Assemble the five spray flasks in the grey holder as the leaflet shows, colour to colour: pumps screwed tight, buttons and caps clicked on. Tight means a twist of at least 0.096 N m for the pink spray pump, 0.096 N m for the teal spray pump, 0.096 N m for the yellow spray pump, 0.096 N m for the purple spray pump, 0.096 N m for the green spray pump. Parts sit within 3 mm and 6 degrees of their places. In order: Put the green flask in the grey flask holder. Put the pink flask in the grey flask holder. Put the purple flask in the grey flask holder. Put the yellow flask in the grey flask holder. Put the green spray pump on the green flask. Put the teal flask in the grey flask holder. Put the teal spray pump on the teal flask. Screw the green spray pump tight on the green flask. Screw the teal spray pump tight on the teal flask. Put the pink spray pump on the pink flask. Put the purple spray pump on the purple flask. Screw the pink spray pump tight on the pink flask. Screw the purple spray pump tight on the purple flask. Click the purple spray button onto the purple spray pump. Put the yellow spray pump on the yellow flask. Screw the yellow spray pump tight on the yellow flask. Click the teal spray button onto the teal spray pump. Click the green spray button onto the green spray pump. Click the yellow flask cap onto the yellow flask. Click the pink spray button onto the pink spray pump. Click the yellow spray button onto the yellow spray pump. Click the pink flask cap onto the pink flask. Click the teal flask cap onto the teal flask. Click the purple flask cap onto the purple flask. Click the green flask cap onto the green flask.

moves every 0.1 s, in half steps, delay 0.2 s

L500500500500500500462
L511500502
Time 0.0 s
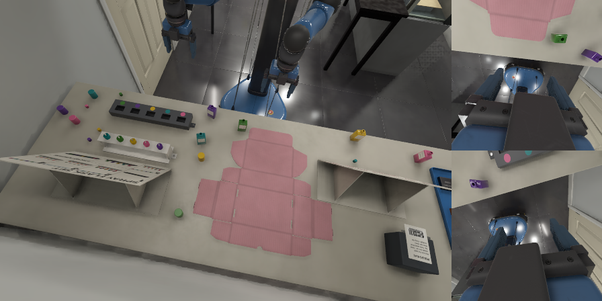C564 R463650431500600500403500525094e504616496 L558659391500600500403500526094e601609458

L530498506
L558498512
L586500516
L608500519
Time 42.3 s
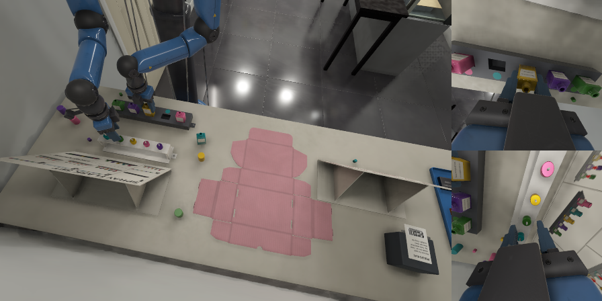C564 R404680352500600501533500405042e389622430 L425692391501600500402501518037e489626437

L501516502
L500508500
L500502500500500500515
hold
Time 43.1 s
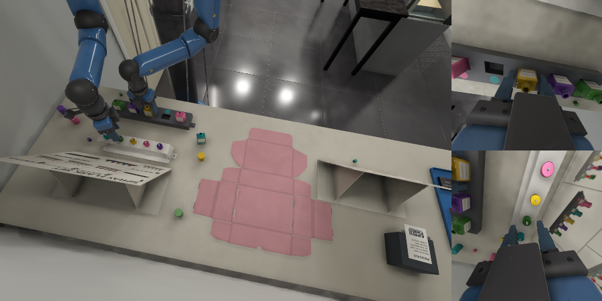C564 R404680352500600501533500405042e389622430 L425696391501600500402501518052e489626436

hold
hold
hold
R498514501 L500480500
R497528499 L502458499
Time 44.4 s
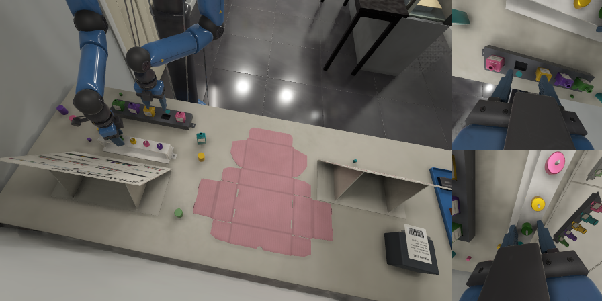C564 R403690351500600501533501405042e389622429 L444678380500600500400500507056e494626443

L610520445499482498500
L607518444499482498500
L598516447499484498500
L584516457499486498500
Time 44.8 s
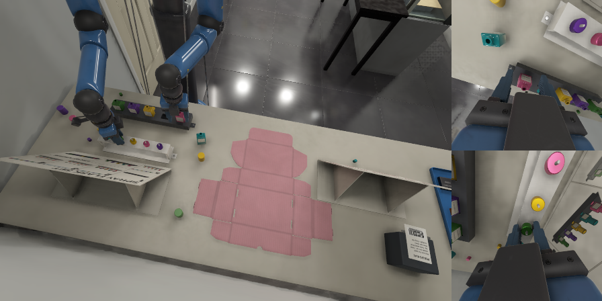C564 R403690351500600501533501405022e389622429 L464682370500600500400500495056e492626444

L559512471499490498500
L538506481499494498500
L518502491499496498500
R501496502
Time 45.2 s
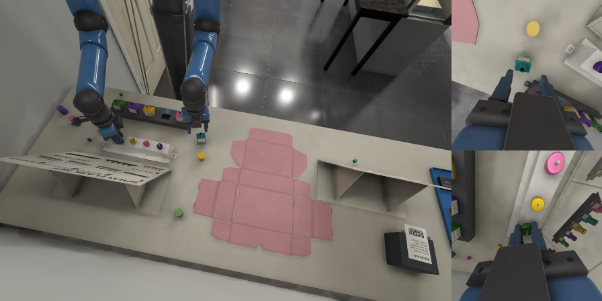C564 R403690351500600501533501405022e389622429 L483685360500600501401500484056e489626439

R500482500
R500466500 L500500500
R500448500
R501436502
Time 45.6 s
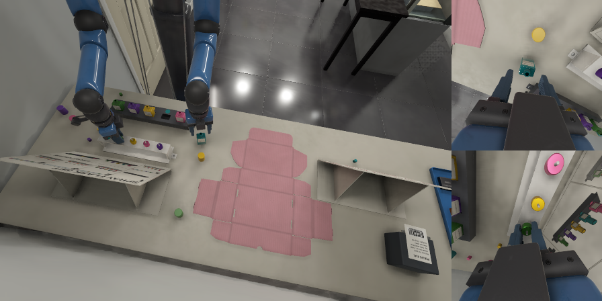C564 R403687351500600501533500405022e389622429 L484685359500600500401500483056e489626439

R501442502500500500500
R500458500
R500478500
hold
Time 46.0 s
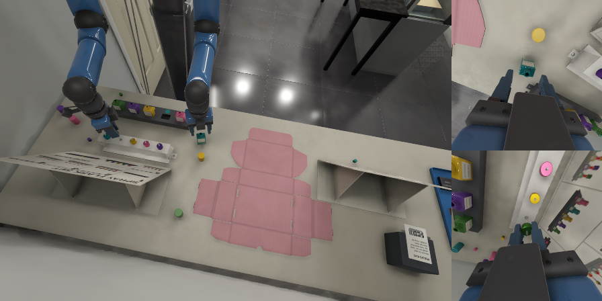C564 R403675352500600500533500405022e389622430 L484685359500600500401500483056e489626439

hold
R489496517500496500500 L498516501500504500500
R476490539500492500500 L498534501500508500500
R461486566500488500500 L499546503
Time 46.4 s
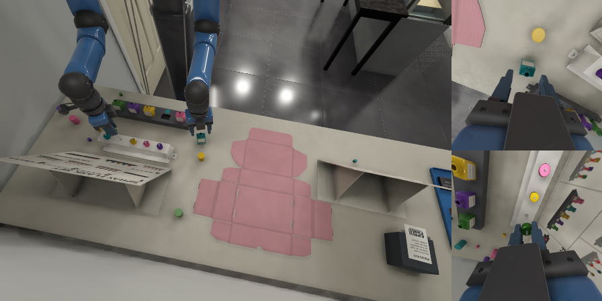C564 R403673352500600500533500406022e388622431 L484685359500600500401500483056e489626439

R446480589500484500500 L499548503
R439478603500482500500 L499540503498502501500
R435476609501480502500 L500526500
R433476611501480502500 L500514500
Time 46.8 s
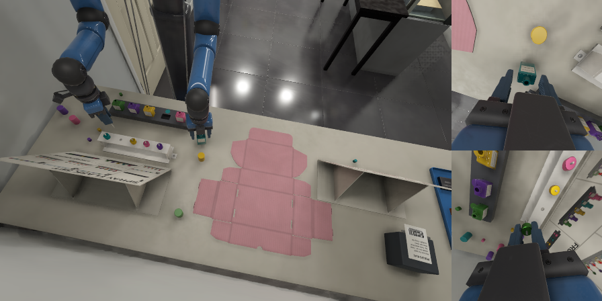C564 R394670368501600500543499410022e384626449 L484696359500600501401500487056e489626438

R436476608503480501500 L500504500500500500472
R442478599503482501500
R448482587501484502500
R462488562501488502500
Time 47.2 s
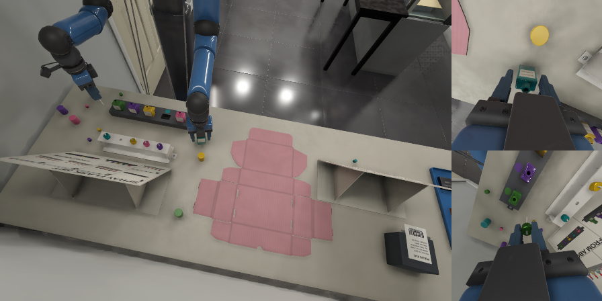C564 R380664391501600500556500417022e385625471 L484698359500600500401500487056e489626438

R476492539503492501500
R489496517
R497500503
R500500500500500500500
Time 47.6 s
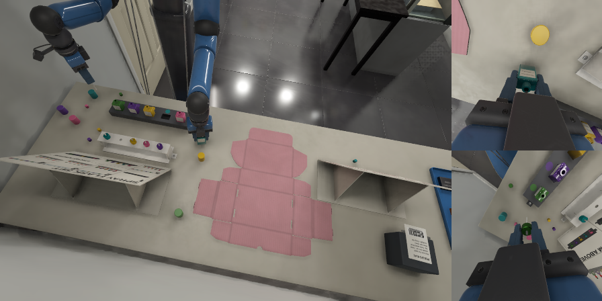C564 R373662404500600501562500422022e388624479 L484698359500600500401500487037e489626438

R500500500
hold
L500496500
L500480500
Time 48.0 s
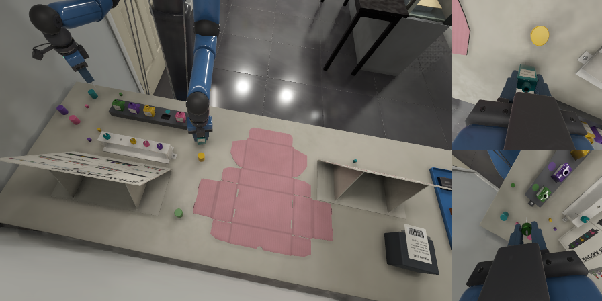C564 R373662404500600501562501422022e388624479 L484698359500600500401500487037e489626438

L500462500
L500456500
L500458500
L500474500
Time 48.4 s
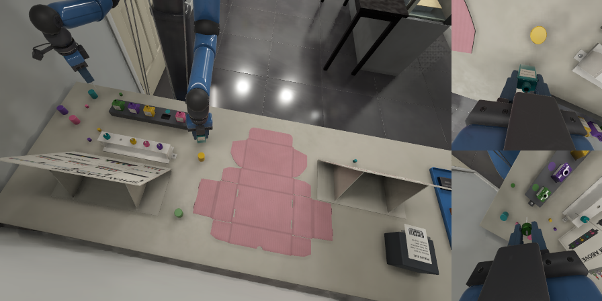C564 R373662404500600501562501422022e388624479 L484692359500600500401500487037e489626439

L500490500
L500498500
hold
L498498501
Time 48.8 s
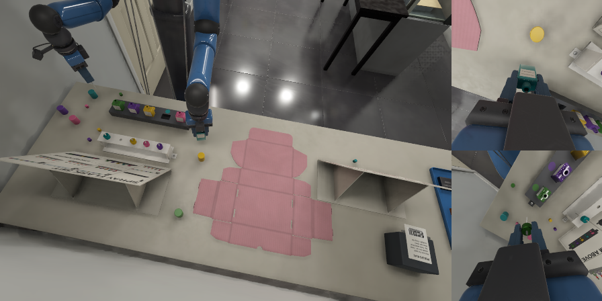C564 R373662404500600501562501422022e388624479 L484688359500600500401500487037e489626439

L493484505
L483468513500504500500
L461460528500510500500
L437458541500514500500
L418462555500518500500
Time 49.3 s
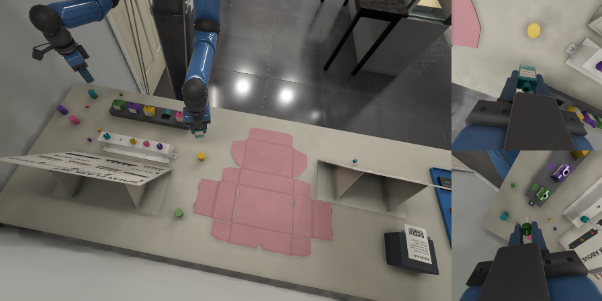C564 R373662404500600501562501422022e388624479 L479682362500600500400500491037e490626442

L410468560500520500500
L406472562503520501500
L408478561503520501500
L415496556501520502500
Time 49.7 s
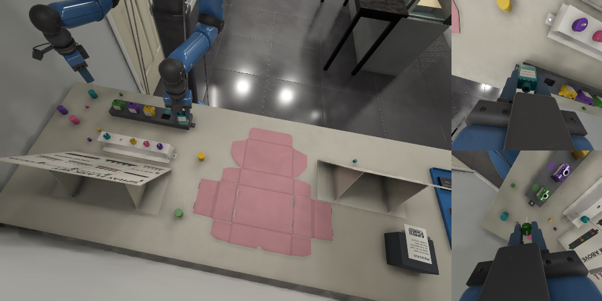C564 R373662404500600501562501422022e388624479 L461675375501600500400501505037e494626447

L423518551501516502500
L443544537501512502500
L466562522501508502500
L483558511
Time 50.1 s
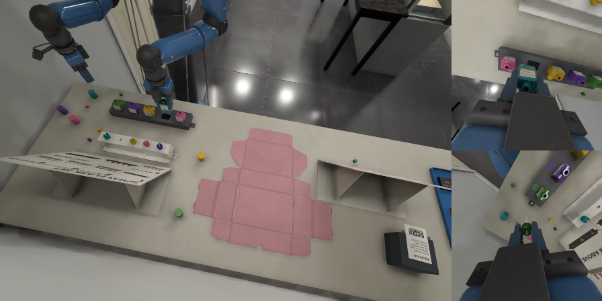C564 R373662404500600501562501422022e388624479 L445679386501600500402501517037e497626446

L493540503
L498520501
hold
hold
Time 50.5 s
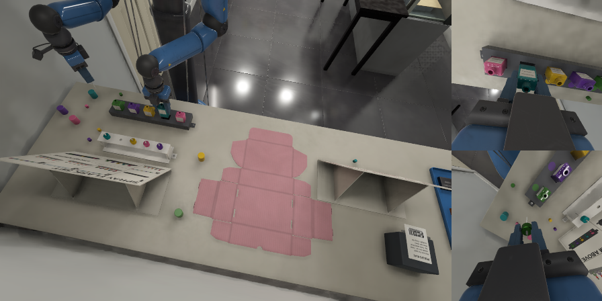C564 R373662404500600501562500422022e388624479 L442688387500600500402500519037e497626445

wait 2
L502502499
L502504499500502500500
L500508500
L500510500
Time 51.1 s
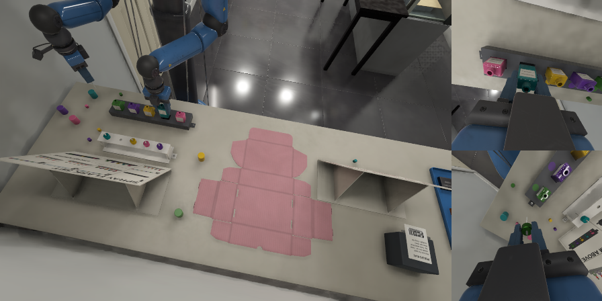C564 R373662404500600501562500422022e388624479 L443688387500600500402500519037e497626445

L500512500
L501512502
hold
L500502500
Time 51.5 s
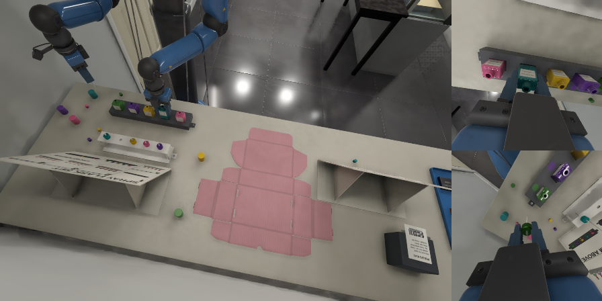C564 R373662404500600501562500422022e388624479 L443691387500600500402500520037e497626445

hold
hold
L500508500
L500518500
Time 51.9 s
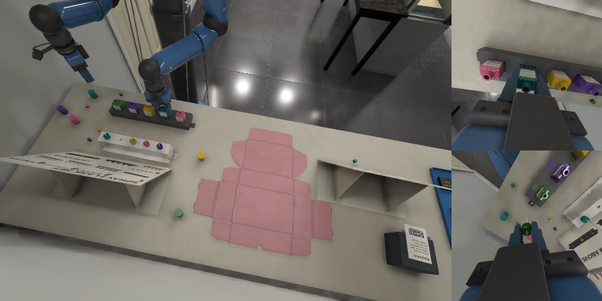C564 R373662404500600501562500422022e388624479 L443692388500600500402500520037e497626445

L500520500
L500516500
L500508500
L500502500500500500515
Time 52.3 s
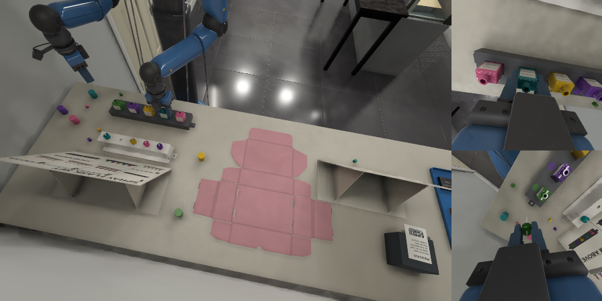C564 R373662404500600501562500422022e388624479 L443696387500600500402500520037e497626445

hold
hold
hold
hold
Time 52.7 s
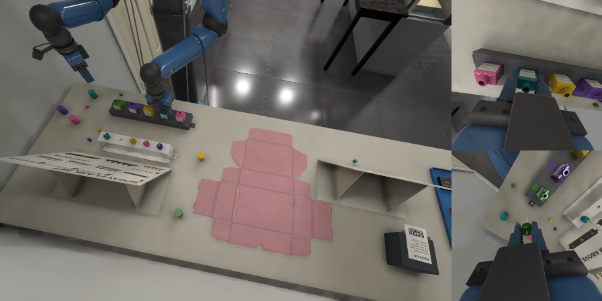C564 R373662404500600501562500422022e388624479 L443696387500600500402500520047e497626445

hold
L501482502
L500460500
L492436495500496500500
L480420486500490500490
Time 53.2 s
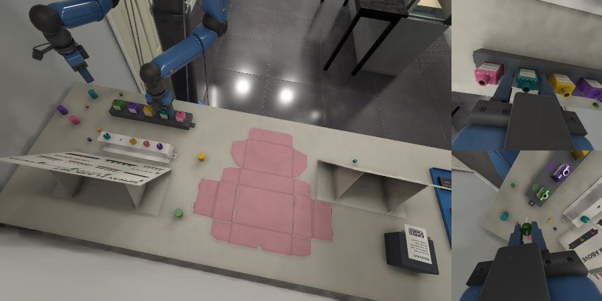C564 R373662404500600501562501422022e388624479 L443693388500600500402500520052e497626445

L458428473500482500500
L435448459502474499500
L417476446502464499500
L405498438500458500500
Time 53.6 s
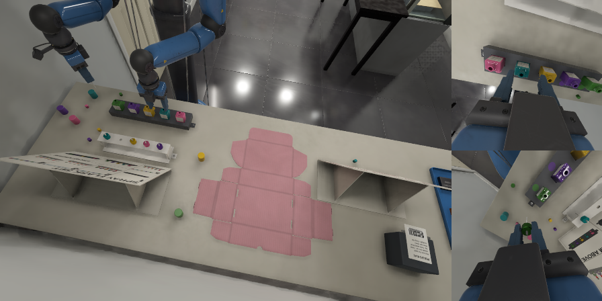C564 R373662404500600501562500422022e388624479 L438679385500600499401500512049e494626441

L400506435500458500500
L400508435500458500500
L401508437500458500500
L404508440499458503500
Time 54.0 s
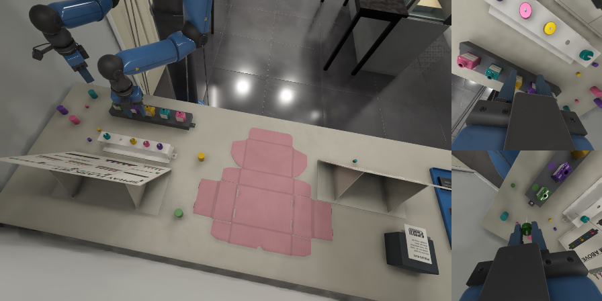C564 R373662404500600501562501422022e388624479 L418677372501600500402501483042e477625425

L415506447499464503500
L432506456499470503500
L454504469498480501500
L472502483498488501500
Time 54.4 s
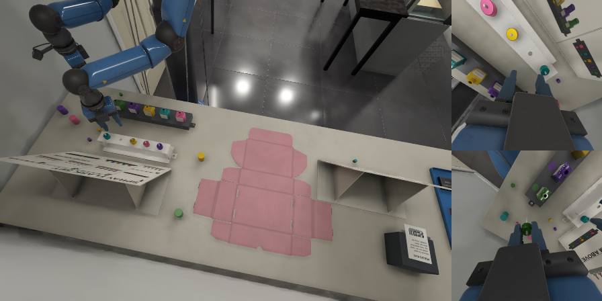C564 R373662404500600501562501422022e388624479 L395679358501600501413501451042e455614408

L486500492
L497500499501498502500
hold
hold
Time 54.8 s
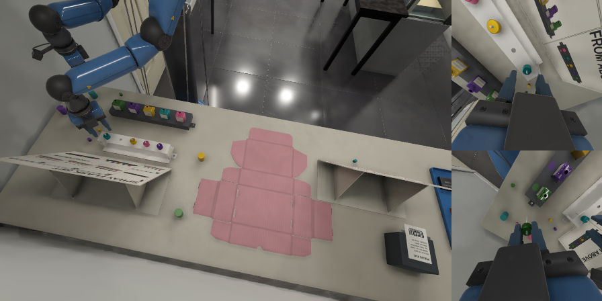C564 R373662404500600501562500422022e388624479 L390680354501600500417501444042e451611405

hold
hold
hold
L499514498
L499528498
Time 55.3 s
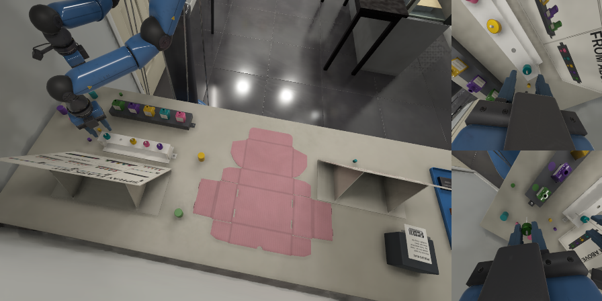C564 R373662404500600501562500422022e388624479 L390680354500600501417500444042e451611405

L499534498
L500536500
L500530500
L500522500
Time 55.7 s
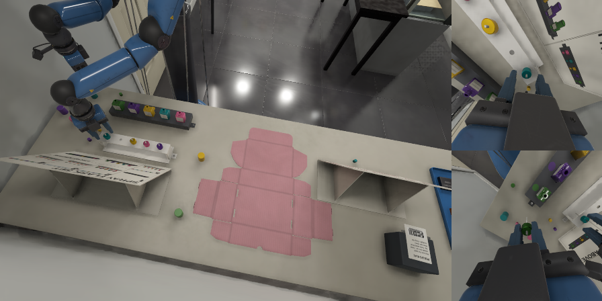C564 R373662404500600501562500422022e388624479 L390686354500600501417501444042e449610403

L500510500
hold
hold
hold
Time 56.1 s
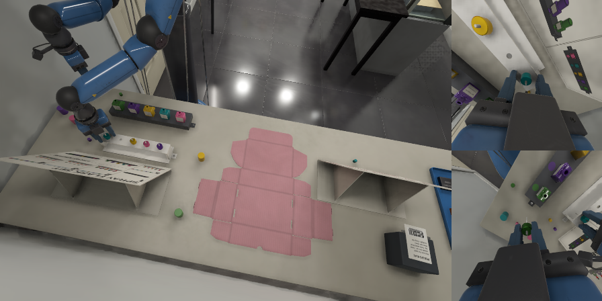C564 R373662404500600501562500422022e388624479 L390690354500600501417500444042e449609403

L500500500500500500470
hold
hold
hold
hold
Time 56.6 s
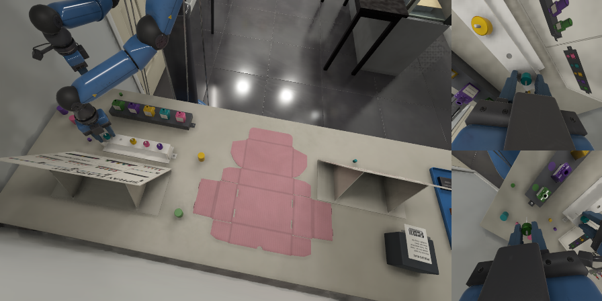C564 R373662404500600501562500422022e388624479 L390690354500600501417500444024e449609403

hold
L500490500
L500476500
L501458502
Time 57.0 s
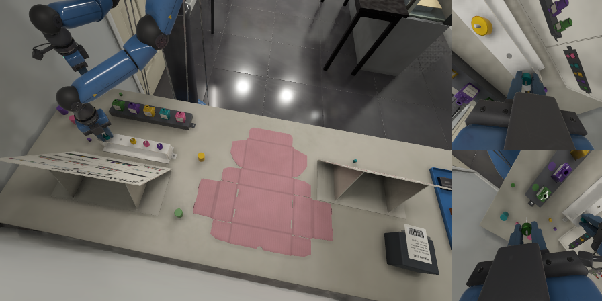C564 R373662404500600501562500422022e388624479 L390689354500600500417500444021e449610403

L503440501
L501436502
L500448500
L500468500
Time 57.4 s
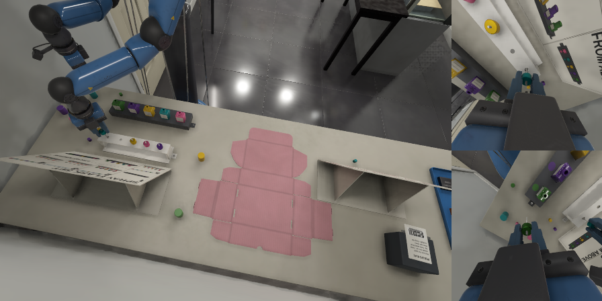C564 R373662404500600501562500422022e388624479 L390678354500600500417500444021e451611405

hold
L500498500
hold
hold
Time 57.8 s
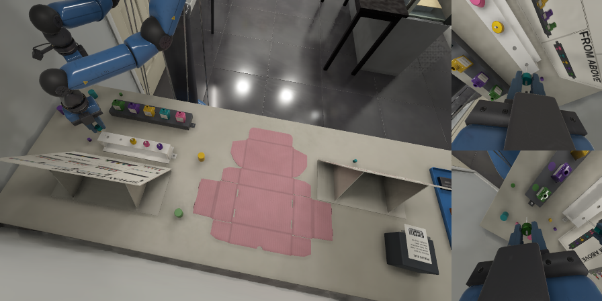C564 R373662404500600501562500422022e388624479 L390674354500600501417500444021e451611405

L512498508500490500500
L526496518500478500500
L546494530500462500500
R504500499 L563492540500448500500
R521506494 L582492552500434500500
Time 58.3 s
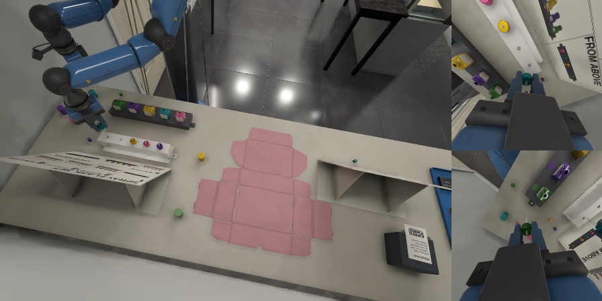C564 R373662404500600501562500422022e388624479 L393673357500600500424500435021e456616409

R540514487500498500500 L596490561499422498500
R559522480 L602490566501414497500
R570528475500498500500 L602488566502412499500
R557530480 L602488564502414499500
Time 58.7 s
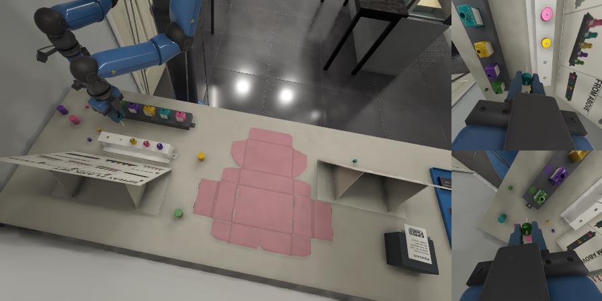C564 R379664402500600501563501422022e384624478 L412671368500600500468500405021e474624423

R534526487499498498500 L596490561502418499500
R513514495 L584496556499430498500
R504504499 L567500545499444498500
L546508530502460499500
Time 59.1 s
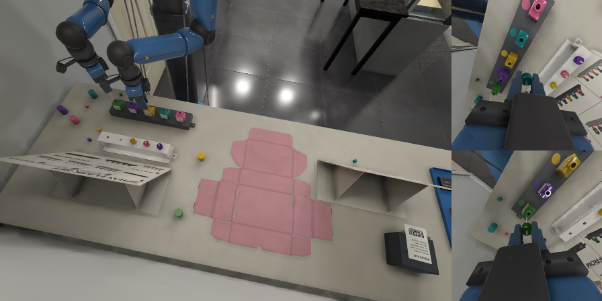C564 R389670398500600501564501423022e382624476 L434668382499600500530501405021e491626439

L526512518502476499500
L511510506499490498500
hold
L500500500500500500500
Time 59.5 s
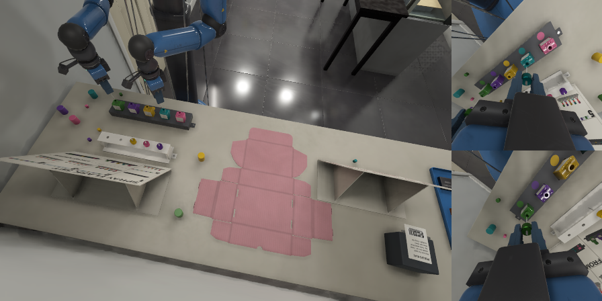C564 R389670398500600501564500423022e382624476 L443670388500600500553500416021e497626445

hold
hold
hold
R503502501 L502502499
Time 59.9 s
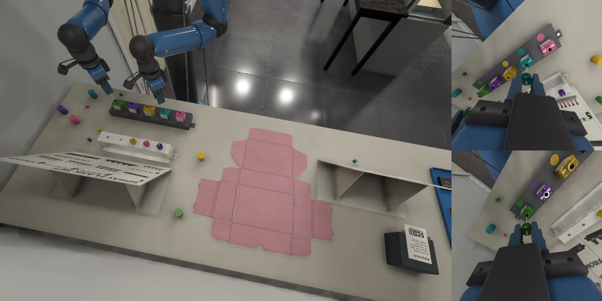C564 R389670398500600501564500423022e382624476 L443670387500600500554500416021e497626445

R502506499 L502506499
R502516499 L500518500
R500528500 L500530500
R500542500 L501542502
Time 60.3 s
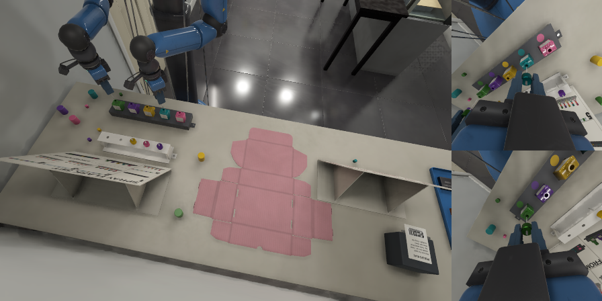C564 R390672398500600501564500423022e382624476 L443671387500600500554500416021e497626445

R500550500 L500550500
R501548502 L500548500
R500540500 L500540500
R500530500 L500530500
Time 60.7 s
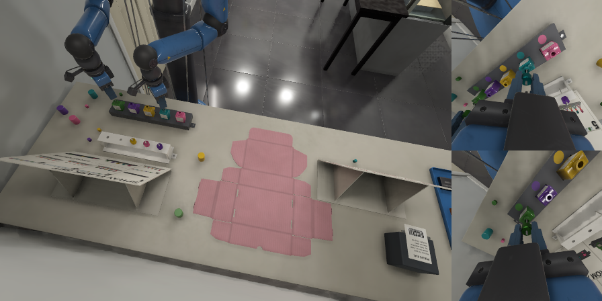C564 R390681398500600501564501423022e382624477 L443681387500600500554500416021e498626446

R500520500 L500520500
R501510502 L500510500
R501504502
hold
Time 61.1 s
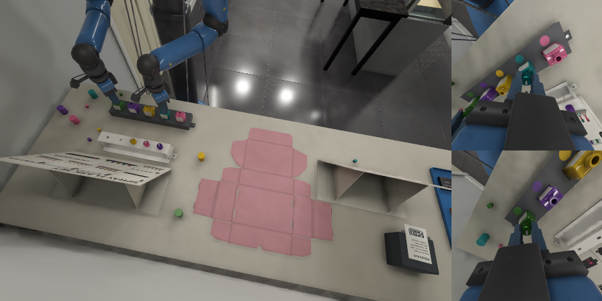C564 R390687397500600501564501423022e382624476 L443687387500600500554500416021e498625446

hold
R500504500500532500500 L500506500500532500500
R501504502500568500500 L500506500500566500500
R501504502500594500500 L500506500502594499500
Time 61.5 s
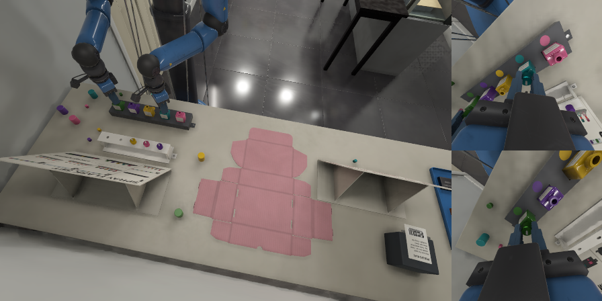C564 R390687397500600500562500421022e382624477 L443687387500600500551500414021e498625446

R501504502500610500500 L500506500502610499500
R501504502499618498500 L500506500500616500500
R503504501501620497500 L501506502500618500500
R502504499502620499500 L501506502500620500500
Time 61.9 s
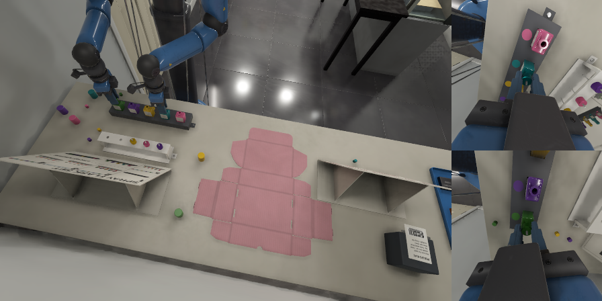C564 R390687398500600500493500400022e382624477 L443687387500600500481500402021e497626445

R502504499502618499500 L500506500502620499500
R502504499500618500500 L500506500502620499500
R502504499500620500500 L501506502500620500500
R502506499499620498500 L501506502500620500500
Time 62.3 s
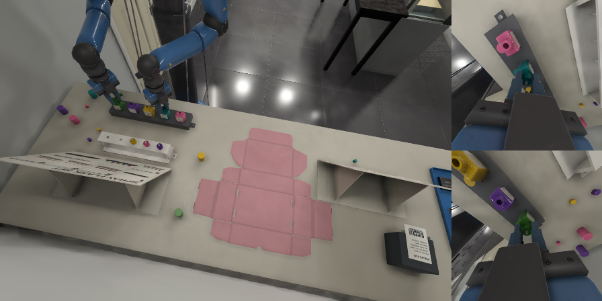C564 R390687398500600500418500443022e382624477 L443687387500600500411500454021e497626445

R502506499499618498500 L502506499499620498500
R502504499500618500500 L502504499499618498500
R502504499500620500500 L503504501502618499500
R502504499499620498500 L503504501502620499500
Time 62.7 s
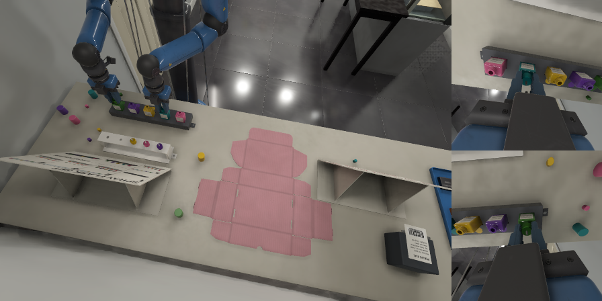C564 R390687398500600499404500529022e381624477 L443687387500600499409500541021e498626446

R501504497499618498500 L502504499499620498500
R501502497500618500500 L503502501499618498500
R501502497500620500500 L502502499499618498500
R501502497499620498500 L502502499500620500500
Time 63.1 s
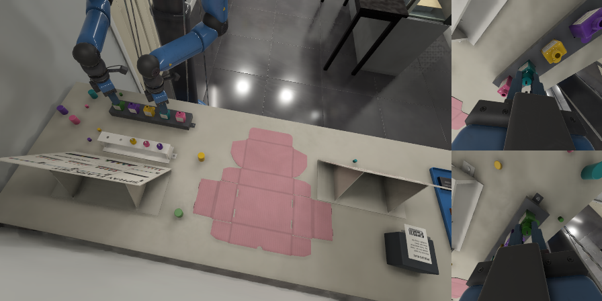C564 R390687398500600500463500593022e381624477 L442687387500600499475501597021e498626446

R499502498499620498500 L502502499500620500500
R499500498500618500500 L502500499499618498500
R499500498500616500500 L500500500499616498500
R500500500500602500500 L500500500500600500500
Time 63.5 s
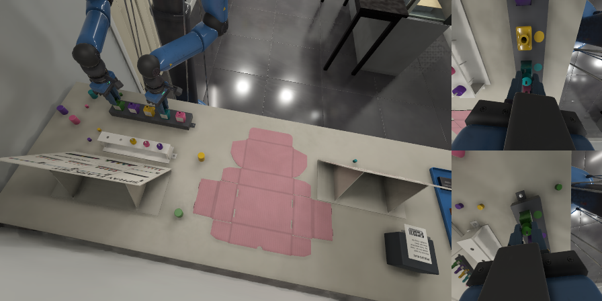C564 R390687397500600500549500587022e382624476 L443687387499600500560501580021e498626446

R500500500500580500500 L500500500500578500500
R500500500500546500500 L500500500500546500500
hold
L500500500500502500500
